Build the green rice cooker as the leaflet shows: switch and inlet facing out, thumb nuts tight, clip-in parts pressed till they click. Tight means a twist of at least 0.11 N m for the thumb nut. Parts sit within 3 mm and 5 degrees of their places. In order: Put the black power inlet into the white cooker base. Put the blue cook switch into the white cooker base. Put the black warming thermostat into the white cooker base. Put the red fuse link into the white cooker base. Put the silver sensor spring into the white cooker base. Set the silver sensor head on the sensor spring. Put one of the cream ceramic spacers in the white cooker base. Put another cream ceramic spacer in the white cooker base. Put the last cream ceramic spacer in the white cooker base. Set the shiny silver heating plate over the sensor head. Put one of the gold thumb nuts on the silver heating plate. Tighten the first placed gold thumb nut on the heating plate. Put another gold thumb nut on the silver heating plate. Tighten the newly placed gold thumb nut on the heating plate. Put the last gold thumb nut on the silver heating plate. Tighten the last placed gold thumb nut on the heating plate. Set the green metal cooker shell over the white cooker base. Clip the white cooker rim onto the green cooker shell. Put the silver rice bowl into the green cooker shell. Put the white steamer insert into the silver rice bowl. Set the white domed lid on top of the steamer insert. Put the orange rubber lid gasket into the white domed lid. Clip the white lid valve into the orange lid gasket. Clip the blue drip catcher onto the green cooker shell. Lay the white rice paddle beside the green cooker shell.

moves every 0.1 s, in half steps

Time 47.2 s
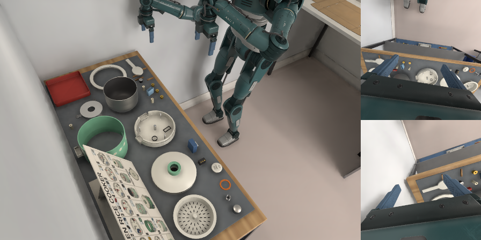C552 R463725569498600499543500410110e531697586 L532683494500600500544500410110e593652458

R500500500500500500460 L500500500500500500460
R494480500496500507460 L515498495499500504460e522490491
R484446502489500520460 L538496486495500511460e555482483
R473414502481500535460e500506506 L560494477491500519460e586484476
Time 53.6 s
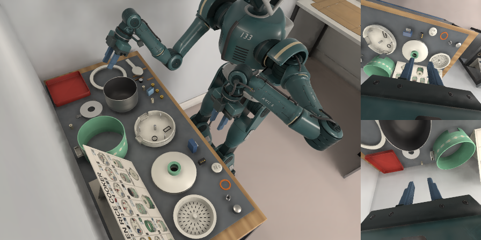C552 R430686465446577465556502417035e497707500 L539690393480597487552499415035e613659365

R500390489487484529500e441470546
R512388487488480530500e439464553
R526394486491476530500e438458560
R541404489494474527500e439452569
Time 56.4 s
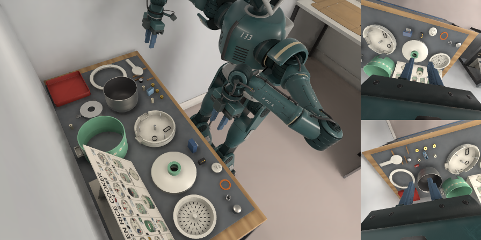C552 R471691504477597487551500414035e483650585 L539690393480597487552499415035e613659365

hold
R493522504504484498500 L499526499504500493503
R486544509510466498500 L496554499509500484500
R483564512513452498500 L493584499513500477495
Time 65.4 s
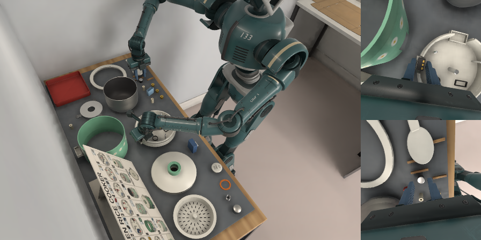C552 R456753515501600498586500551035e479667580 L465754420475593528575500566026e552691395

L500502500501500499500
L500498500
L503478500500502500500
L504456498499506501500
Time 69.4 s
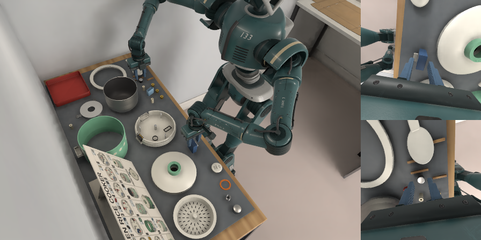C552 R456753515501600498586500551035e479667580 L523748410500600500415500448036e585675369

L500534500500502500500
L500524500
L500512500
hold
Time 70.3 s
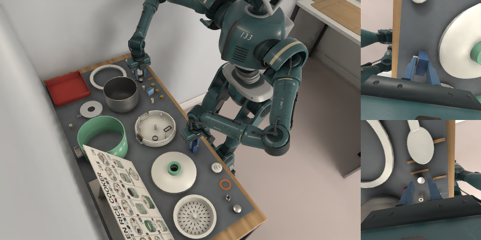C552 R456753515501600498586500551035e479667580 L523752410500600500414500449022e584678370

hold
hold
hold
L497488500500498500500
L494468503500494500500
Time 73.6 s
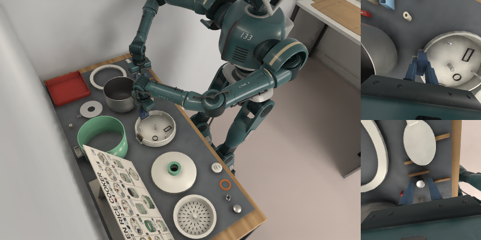C552 R457759515501600498586500551035e478669578 L466747449496599515566513426021e537683413

L500508497
L500506494496500499500
L500502497490500496500
L499504499483500495500
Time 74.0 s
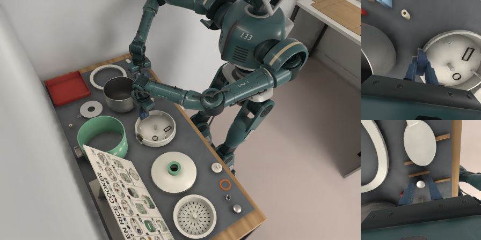C552 R457759515501600498586500551035e478669578 L466748449498599510566509426021e537683414

L499504501480500495500
L499506501480500495500
L501510501487500496500
L500514500
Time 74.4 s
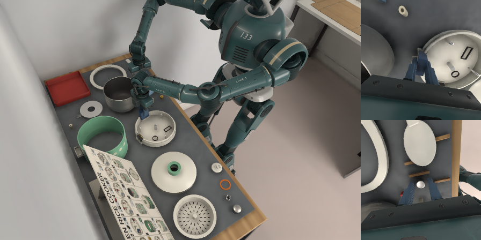C552 R456759515501600498586500551035e478669578 L466749450500600500566500425021e534682421

L501512499
L501512499
hold
hold
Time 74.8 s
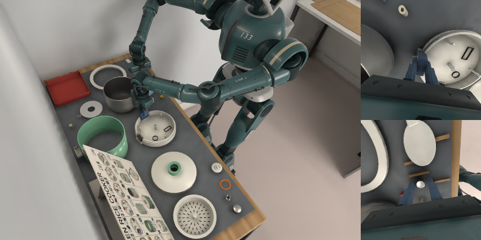C552 R457759515501600498586500551035e478669578 L466750450501600499566499425021e534682422

L501504499
L501496499
hold
hold
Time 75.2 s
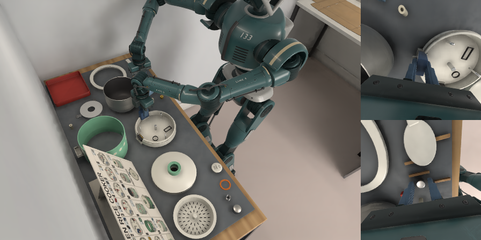C552 R457759515501600498586500551035e478669578 L466749450500600500566500425021e534682421

hold
hold
R500500500500500500466 L500496500499500499515
L500496500499500499510
hold
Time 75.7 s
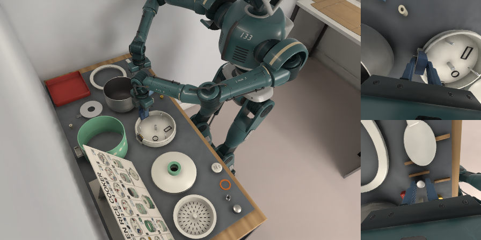C552 R457759515501600498586500551020e478669578 L466749449501600499566499425031e534682421

hold
hold
hold
R501488499 L501488501
R503464494 L500466500
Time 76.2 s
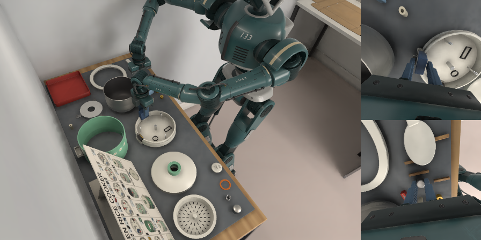C552 R457757515501600498586500551019e478669578 L466747450501600499566499425031e534682421

R505440477 L512454487
R513426454e488476481 L536454468
R520418429e477472460 L560464444
R524412410e471470440 L581476425e559488388
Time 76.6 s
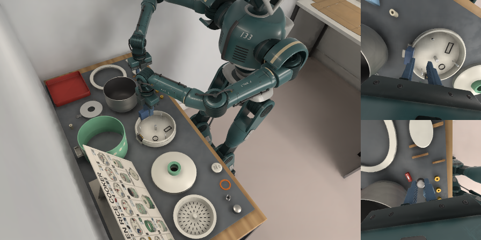C552 R459742504501600498586500551019e476664575 L474738442500600499566499425031e538678409

R529418396e466474425 L595486413
R533430389 L600486410
R534456381 L600488410
R535486374 L600486410
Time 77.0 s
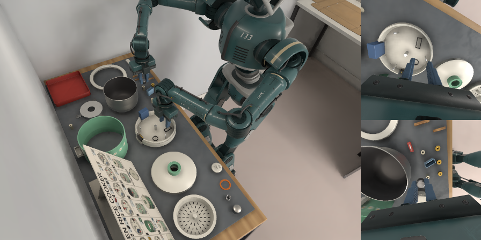C552 R466729480501600498586500551019e470660557 L495735423500600499566499425031e555677386

R538514369e486508369 L599486412
R537530367e498514364 L599486412
R534538367e511522365 L599488412
R534540370e524528366 L600488410
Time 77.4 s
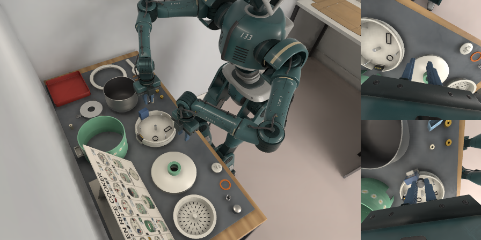C552 R473735453501600499586499551019e469663529 L515732405500600499566499425031e578674371

R533540372 L598488413
R534540373499500501500 L592488416
R530544383 L581488428
R524550402 L566490441
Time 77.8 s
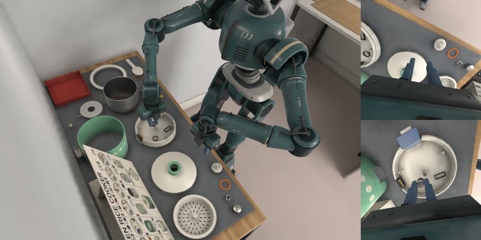C552 R480744427501600499586499551019e479670503 L533730388500600499566499425031e602670366

R516554433 L545494460
R507552466 L521498481
R500540489
L499500501500500500500
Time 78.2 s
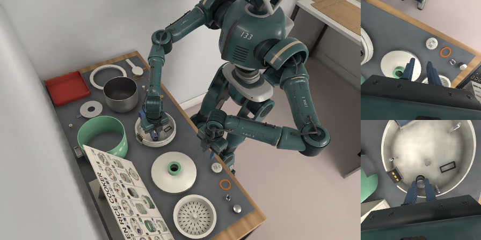C552 R482753420501600499586500551019e487677493 L537729385501600499566499425031e609669366

R497506500
hold
R500500500
R500502500
R501508499
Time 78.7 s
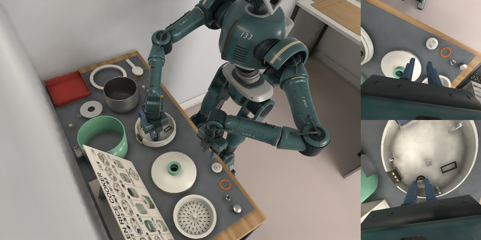C552 R482753420501600498586500551019e487678492 L537729385500600499566499425031e609669366

R501510499
hold
hold
hold
R499508501
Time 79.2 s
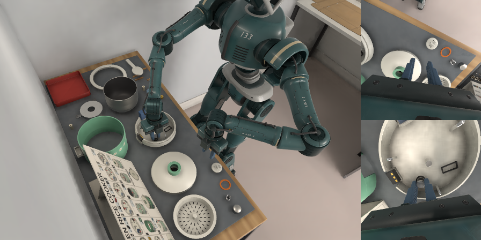C552 R482754420501600498586500551019e488678492 L537729385500600499566499425031e609669366

R500516500
R500516500
R500510500
R500510500
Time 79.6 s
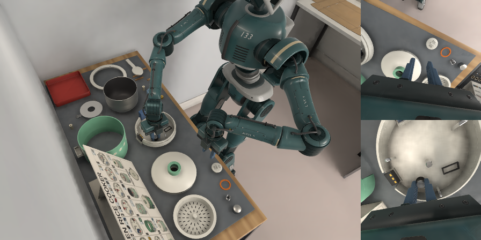C552 R482756420501600498586500551019e488679492 L537729385500600499566499425031e609669366

R500510500500500500500
R500504500e497494500
R500496500 Le499492499
hold
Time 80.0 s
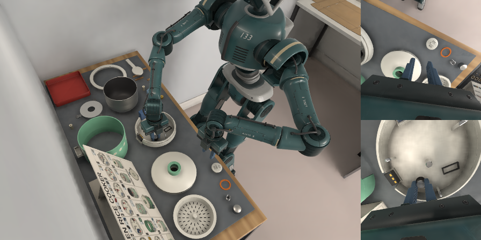C552 R482756420501600498586500551019e487678492 L537729385501600499566499425031e609669366

hold
R500496500
hold
R500496500500500500515
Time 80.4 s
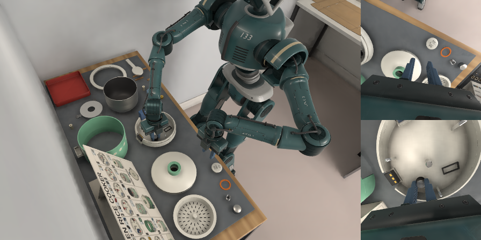C552 R482756420501600498586500551019e487678492 L537729385500600499566499425031e609668366

R500496500500500500510
hold
hold
R500498500
R500478503
